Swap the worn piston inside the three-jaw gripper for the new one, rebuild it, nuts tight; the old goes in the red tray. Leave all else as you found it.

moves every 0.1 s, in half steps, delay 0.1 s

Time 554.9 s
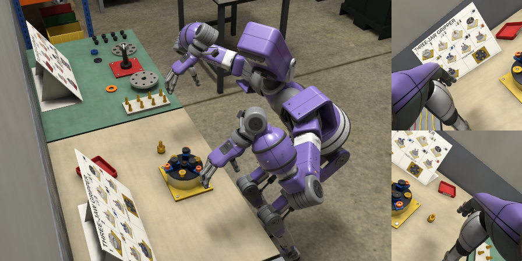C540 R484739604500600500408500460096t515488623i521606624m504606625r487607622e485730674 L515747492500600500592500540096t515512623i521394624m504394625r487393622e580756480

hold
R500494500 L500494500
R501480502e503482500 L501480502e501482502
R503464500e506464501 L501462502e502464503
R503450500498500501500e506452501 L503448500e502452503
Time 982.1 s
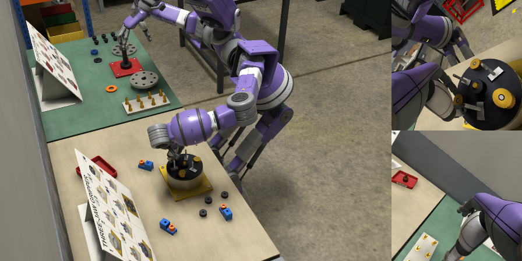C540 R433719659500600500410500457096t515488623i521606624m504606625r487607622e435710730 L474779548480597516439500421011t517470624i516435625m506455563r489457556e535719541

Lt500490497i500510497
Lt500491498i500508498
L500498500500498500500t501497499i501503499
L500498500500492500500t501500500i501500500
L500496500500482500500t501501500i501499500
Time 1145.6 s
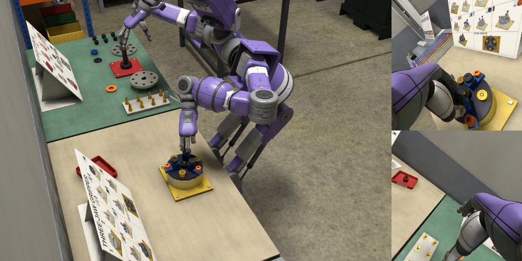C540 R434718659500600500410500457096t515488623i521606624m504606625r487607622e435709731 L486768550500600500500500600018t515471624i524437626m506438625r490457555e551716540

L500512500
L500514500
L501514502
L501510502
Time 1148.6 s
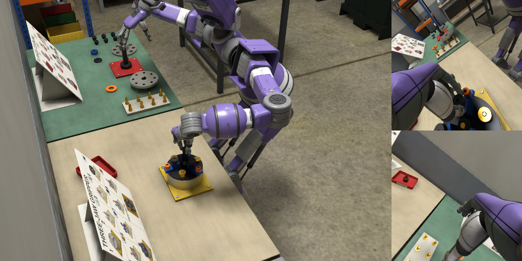C540 R434719659500600500410500457096t515488623i521606624m504606625r487607622e435709731 L485771550500600500532500405017t514470624i525438625m505439625r490457555e560720540

L498502504499622498500
L498502504499622498500e405484508
L500502503499620498500
L500502503499622498500t505466485m500514494e434478513
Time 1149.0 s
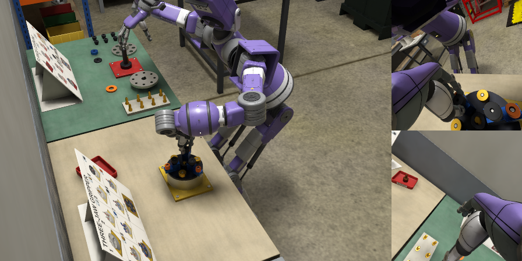C540 R434718659500600500410500457096t515488623i521606624m504606625r487607622e435709731 L485771551499600500449500414017t514470624i525438625m505439625r490457555e540717540

L500504503500608497500e454476513
L498502501499564498500
L498502501499524498500
hold
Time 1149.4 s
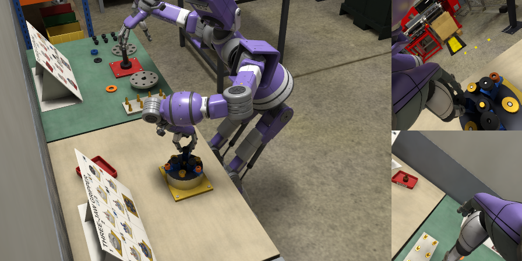C540 R434719659500600500410500457096t515488623i521606624m504606625r487607622e435709731 L485771551500600500405500468017t515470624i526438625m505439625r490457555e531713542

hold
L500500500
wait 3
L500500500500498500500t503474491i496515495m500511496
L500502500500492500500t501491498i498505499m500504499
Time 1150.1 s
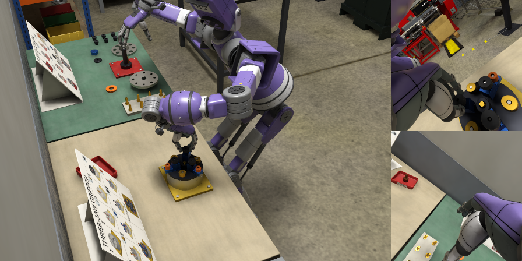C540 R434718659500600500410500457096t515488623i521606624m504606625r487607622e435709731 L485771551500600500405500469017t515470624i526438625m505439625r490457555e530713542

L500500500500482500500t500501500i500499500m500499500
L500498500500466500500t500501500
L500498500500432500500t500501500i501498500m500498500
L500498500501400502500t501501500i500498500m500498500e545510490
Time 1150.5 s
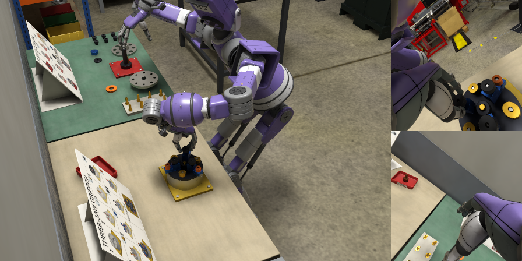C540 R434719659500600500410500457096t515488623i521606624m504606625r487607622e435709731 L485771551501600500412500452022t514473624i526436625m505437625r490457555e531714542

L502498499501384502500t501505500i500495500m500494500r500501502
L503500498500378500500i499495500r500501505e582508491
L502500499500378500500t500503500i499497500m501496500r500501506
L500498500500376500500t501500500i498499500r500501505
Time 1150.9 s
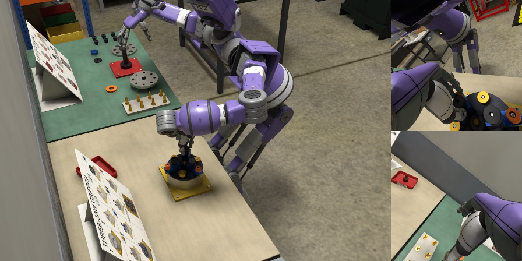C540 R434719659500600500410500457096t515488623i521606624m504606625r487607622e435709731 L485771551501600500474500403031t515477624i525430625m505431625r490458559e543716540

L500496500501376502500t500499500r500501505
L502500499501376502500r500502504
L502500499500380503500r500501503
L500498500500382503500
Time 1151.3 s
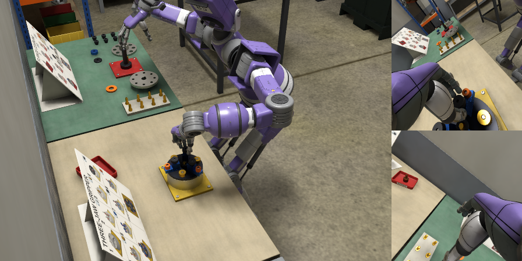C540 R434718659500600500410500457096t515488623i521606624m504606625r487607622e435709731 L485771550501600500558499419032t515477624i524430625m506431625r490460565e565721541

L498498501500388503500r500500501
L500498503500394503500
L501498502498398501500
L500498500498400501500
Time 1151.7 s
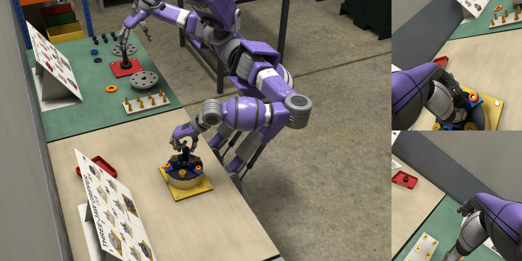C540 R434718659500600500410500457096t515488623i521606624m504606625r487607622e435709731 L485770551501600500599499484031t515477624i524430625m506430625r490460566e581727546

L498500501498400501500
L498500501501398502500
L498500501501396502500
Re502500499 L500500500500388500500e413466470
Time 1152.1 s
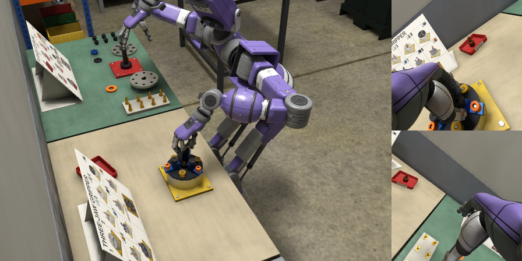C540 R434718659500600500410500457096t515488623i521606624m504606625r487607622e435709731 L485770551500600501585500553031t515477624i524430625m506430625r490460566e581726546

L500500500499382498500
Re500502500 L499498498497378500500e363444475
L498502501498376497500
L499500498498378497500e368458500
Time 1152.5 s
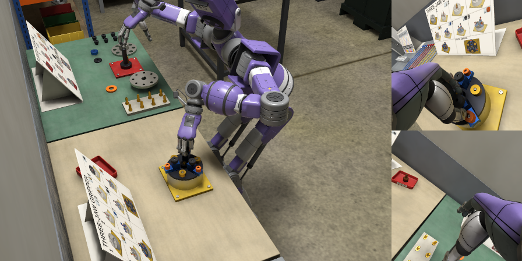C540 R434719659500600500410500457096t515488623i521606624m504606625r487607622e435709731 L485771551498600501519500598031t515477624i524430625m506430625r490460566e561719540

L500504503499382496500e387458508
L501502502499422496500
L500500500500466497500
L503500500500492497500
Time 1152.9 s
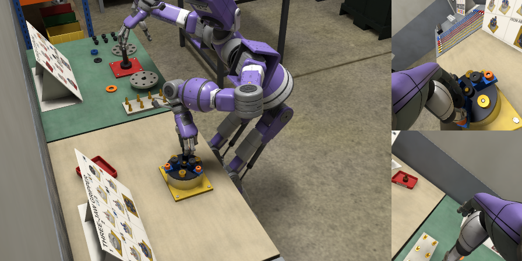C540 R434719659500600500410500457096t515488623i521606624m504606625r487607622e435709730 L485771551500600500453500588031t515477624i524430625m506430625r490460566e540711541

hold
L500500500
Lt500498500i500502500m500502500
L500500500500502500500t500495500i500505500m500505500
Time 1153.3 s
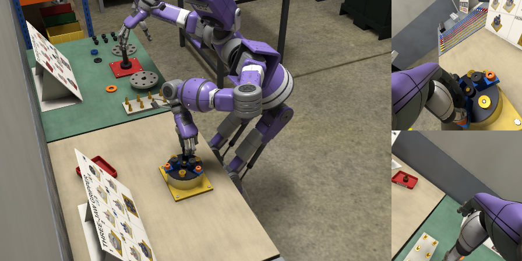C540 R434719659500600500410500457096t515488623i521606624m504606625r487607622e435709731 L485771551500600500452500588031t515476624i524430625m506431625r490460566e539711541

L500500500500504500500i500505500m500505500
L500500500500506500500t500496500i500505500m500505500
L500500500500508500500t500496500i500505500m500501500
L500500500500514500500t500495499i500503499m500503499e510494500
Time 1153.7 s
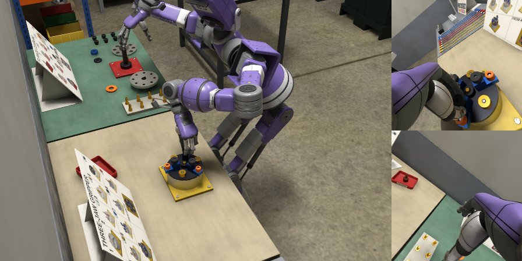C540 R434718659500600500410500457096t515488623i521606624m504606625r487607622e435709731 L485771551500600500455501589023t515472625i524435626m506435626r490460566e539711541

L500500500500522500500t502481494i499509497m499509496r500500498
L500500500501556502500t503469487i498515494m499515493r500500497
L500502500501594502500t504466485i497517494m499517492
L500500500500614500500t503466485i497518494m500517493r500500497e614532497
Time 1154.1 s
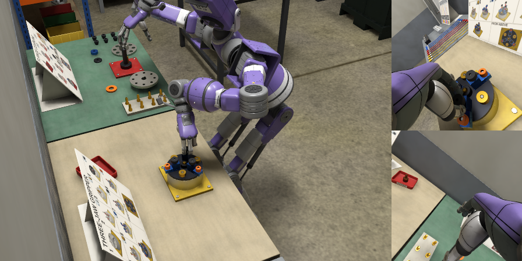C540 R434719659500600500410500457096t515488623i521606624m504606625r487607622e435709731 L485771551500600500483500599018t516470624i524436625m506436625r490460564e544712541

L500500500500620500500m500517493r500500497
L500500500500620500500i497518493
L500500500501620502500r500500497
L500500500501614502500
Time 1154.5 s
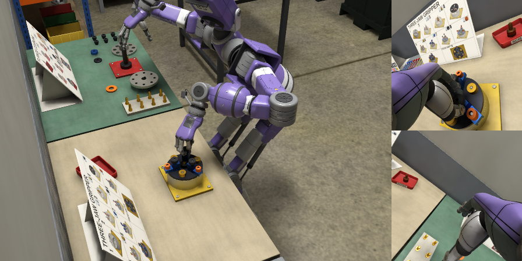C540 R434718659500600500410500457096t515488623i521606624m504606625r487607622e435709731 L485771551501600500562500578018t515469624i525437625m506436625r490460561e568721542

L500500500501608502500
L500500500500604503500r500499498
L500500500500604503500
L498502501500602500500
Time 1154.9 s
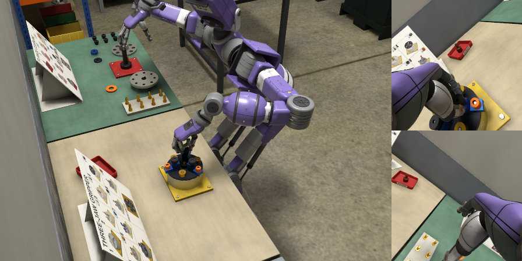C540 R434718659500600500410500457096t515488623i521606624m504606625r487607622e435709731 L485771550500600500599500515018t515470624i524437625m506437625r490459558e583728547

L498502501500606500500t505466485m499517492r500499499
L500502503500608500500
L501502502500614500500
L500502503500620500500r500499499e409462475
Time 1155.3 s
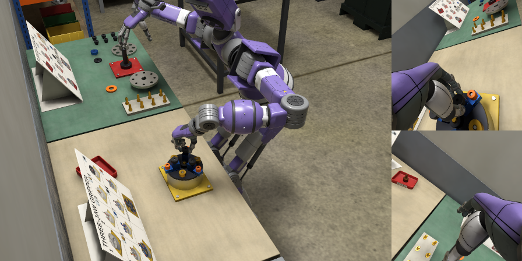C540 R434718659500600500410500457096t515488623i521606624m504606625r487607622e435709731 L485771550500600500583500444018t515470624i524437625m506437625r490458557e578726545

L500502503500622500500
L500502503502622499500e386462485
L500502503500622497500
L500500503499626498500e386470501
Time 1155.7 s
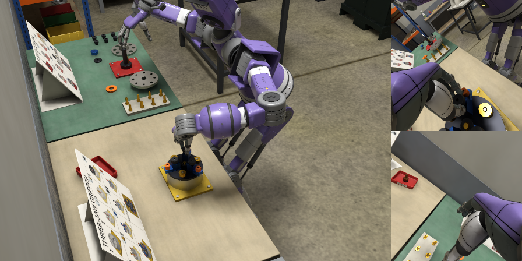C540 R434719659500600500410500457096t515488623i521606624m504606625r487607622e435709731 L485771550499600501512501401018t516470624i524437625m506437625r490457556e558719540

L501500502499624498500
L501500502499624498500e413476512
L501500502498624497500
L501500502496622498500e443478514
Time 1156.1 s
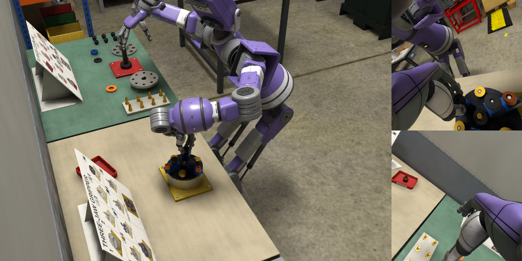C540 R434718659500600500410500457096t515488623i521606624m504606625r487607622e435709730 L485771551499600501432500426018t517470624i524437625m506438625r490457556e538714541

L500500500496590498500
L502500499499542498500
hold
L502500499499502498500t502466484m499515493
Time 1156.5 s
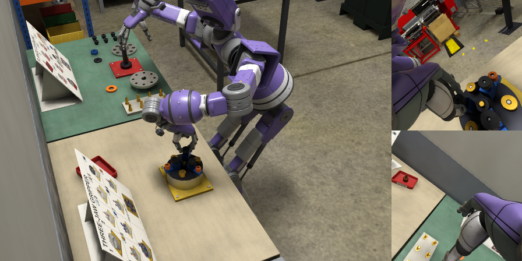C540 R434719659500600500410500457096t515488623i521606624m504606625r487607622e435709731 L485771551500600501405500469018t517470624i524437625m506438625r490457556e530711543

Lt501469486i497516494m499513494
L500500500497498500500t500485496i498508498m500506498
L500498500500494500500t500501500i501500500m501500500
L501498502500486500500t501501500i500499500m501499500
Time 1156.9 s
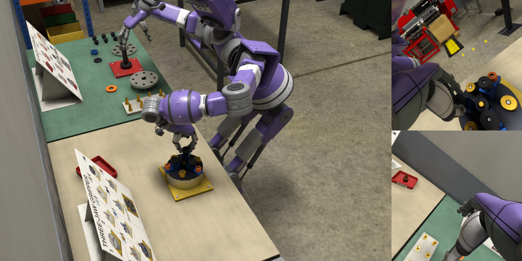C540 R434719659500600500410500457096t515488623i521606624m504606625r487607622e435709731 L485771551500600500405500468019t516470624i524436625m505437625r490457556e530711543

L502498499500474500500t501501500i500498500m500499500
L502496499500444500500t500501500i500498500m500498500
L502496499500408500500t500503500i500496500m500496500e538510490
L500498500500384500500t499505500i500495500m500495500r500502504
